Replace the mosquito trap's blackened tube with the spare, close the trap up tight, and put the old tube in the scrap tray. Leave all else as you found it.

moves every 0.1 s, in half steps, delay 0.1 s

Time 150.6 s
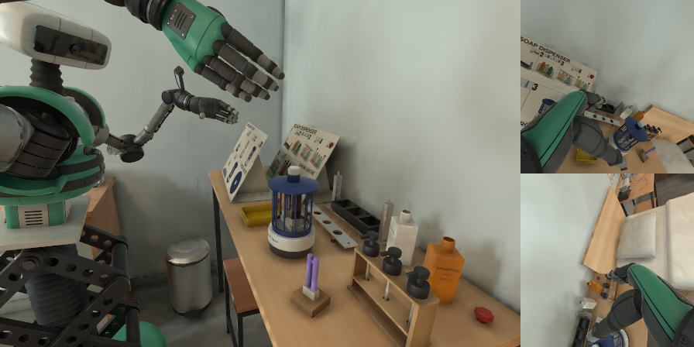C519 R501494360572544554540538416096t515488623i521606624m504606625r487607622l472604602e405495297 L467525474546537419413502451096t515512623i521394624m504394625r487393622l472396602e362564523

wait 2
Ri501500500r500489501l500498501
Ri502500500m501500500r500458494l502476507
Ri502500500m502500500r502437467l506446496
Rr503450448l507439468
Rl505462455
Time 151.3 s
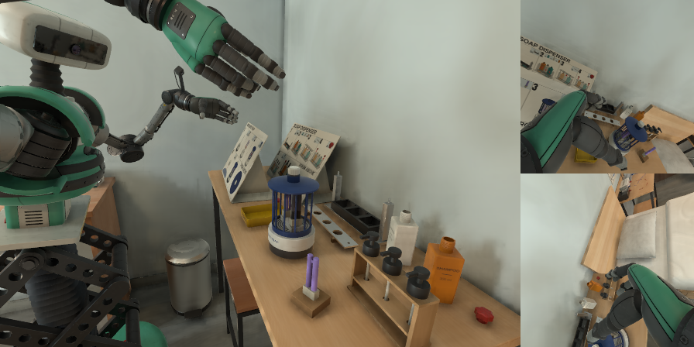C519 R501494360572544554540538416096t515488623i523605624m505606625r488550602l476562605e405495297 L467525474546537419413502451096t515512623i521394624m504394625r487393622l472396602e362564523

Rl501489465
Rl500500486
Rr500500495l501500495
Rl501501497 Lm500502500
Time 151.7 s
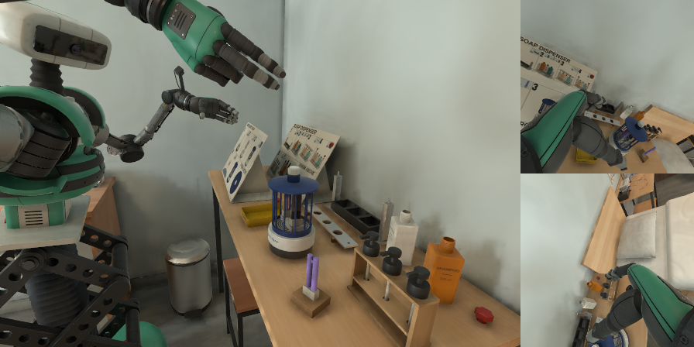C519 R501494360572544554540538416096t515488623i523606624m506606625r490540571l478538563e405495297 L467525474546537419413502451096t515512623i521394624m504394625r487393622l472396602e362564523

Rr500501497l500501497 Li498500500m500519499r500511501l500502501
Rl500501499 Li496500500m500544485r500542494l502524507
Li495500500m502555462r502563467l506554496
Lm502540456r503550448l507561468
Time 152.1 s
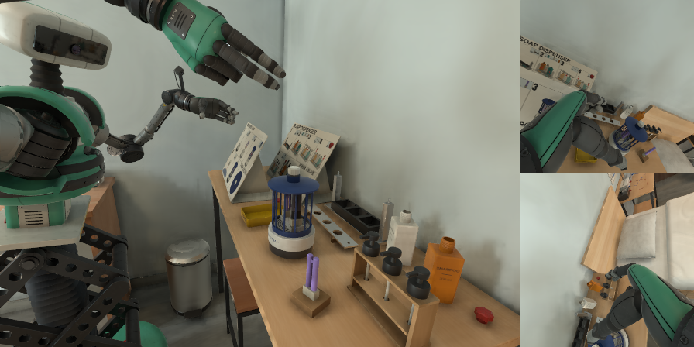C519 R501494360572544554540538416096t515488623i523606624m506606625r490540566l479539560e405495297 L467525474546537419413502451092t515512623i519395624m504417622r487410622l472403606e362564523

Li498500500r502523457l505538455
Ll501510466
Lm500501494l500499484
Lm500500495r500500498
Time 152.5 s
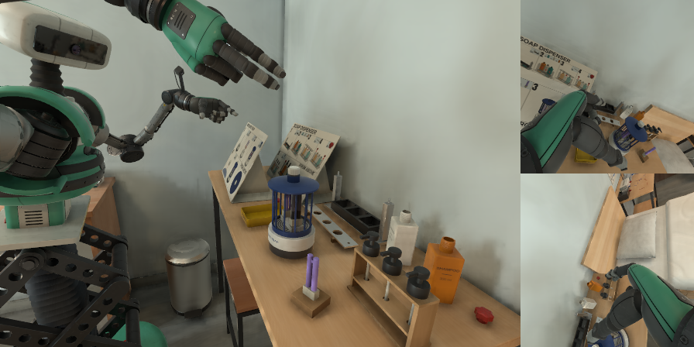C519 R501494360572544554540538416096t515488623i523606624m506606625r490541566l479539560e405495297 L467525474546537419413502451072t515512623i516395624m506456579r490461571l479462566e362564523

R501500502 Lr500499496l501500497
R500502506507498502500 Lr500500498
R500506516518494504500e503508497 Lr500500498
R504510530528490505500e507512494 Lr500500499
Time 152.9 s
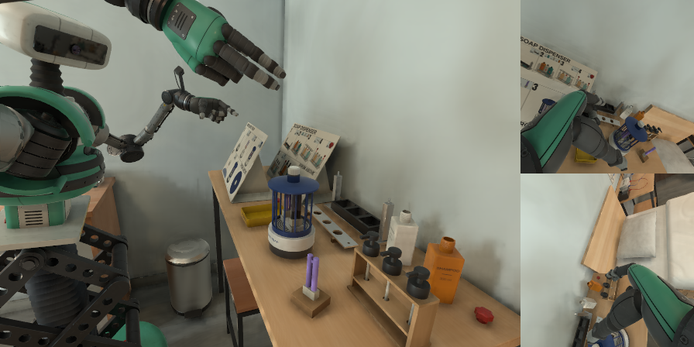C519 R501494361571543556540541418096t515488623i523606624m506606625r490541566l479539560e405496297 L467525474546537419413502451072t515512623i515395624m506456574r490460568l479461560e362564523

R503510543539488508500e511516495
R500508554551484514500e517522494
R498504565562482517500e520528491
R496494573575480520500e522532490
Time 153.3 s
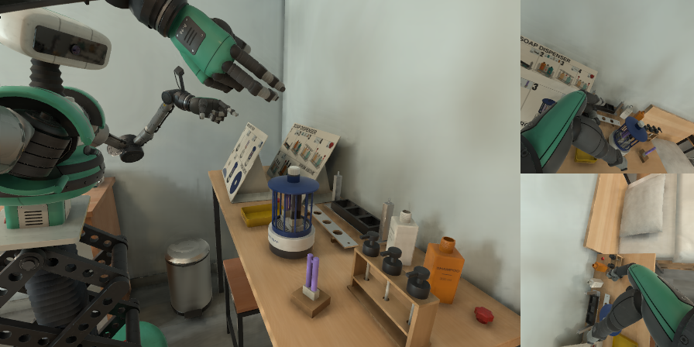C519 R501496371562528573543566438096t515488623i523606624m506606625r490541567l479539560e408500295 L467525474546537419413501451072t515512623i515395624m506456574r490460567l479461560e362564523

R494482578585480525500e527536491
R491466577595480533500e531538494
R492448572603482539500e536540495
R496434563612484547500e541542498
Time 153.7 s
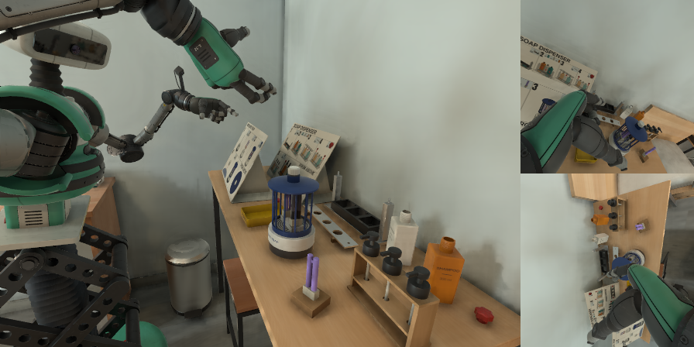C519 R499489388550488585531595496096t515488623i523606624m506606625r490541567l479539560e415507294 L467525474546537419413502451072t515512623i515395624m506456574r490460567l479461560e362564523

R504422548616484556500e546544500
R518418530620486564500
R535422514621488574500
R554436500619488583500
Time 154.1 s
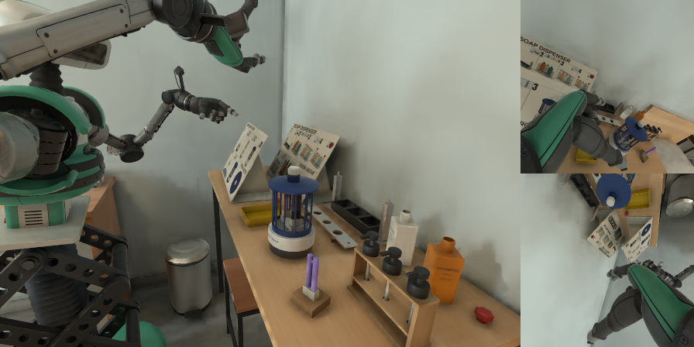C519 R500474396556450566496578562096t515488623i523606624m506606625r490541567l479539560e422513294 L467525473546537419413502451072t515512623i515395624m506456574r490460567l479461560e362564523

R572456491616490589500
R588482487610492597500
R595514494603494603500
R597548506595496610500
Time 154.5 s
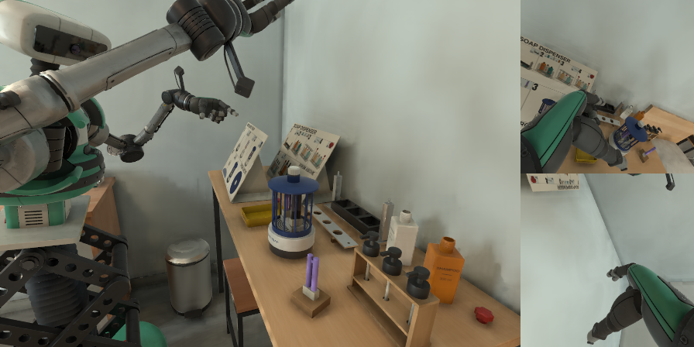C519 R515465393585456529466495594096t515488623i523606624m506606625r490541567l479539560e433520298 L467525473546537419413502451072t515512623i515395624m506456574r490460567l479461560e362564523

R590578520585498612500
R577604534575502613500e555508537 Le502500499
R557624545565506613500e551500536
R533632553557510613500e550492541
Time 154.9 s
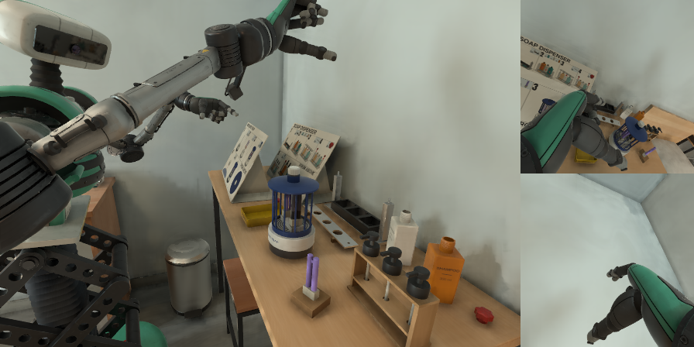C519 R534482396596518520499426568096t515488623i523606624m506606625r490541567l479539560e444523305 L467525474546537420413502451072t515512623i515395624m506456574r490460567l479461560e362564523

R511640559546514612500e546494540
R491630554538518604500e542492541
R479616547529522594500e537488540
R470596535524528583500e533488539
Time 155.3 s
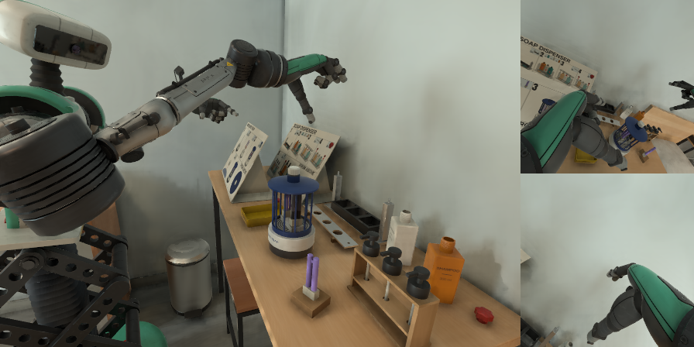C519 R536514408555577530569437535096t515488623i523606624m506606625r490541567l479539560e456521315 L467525474546537419413502451072t515512623i515395624m506456574r490460567l479461560e362564523

R468576527517530574500e531486539
R468560519512530563500
R471546514509528551500
R472536511506526540500
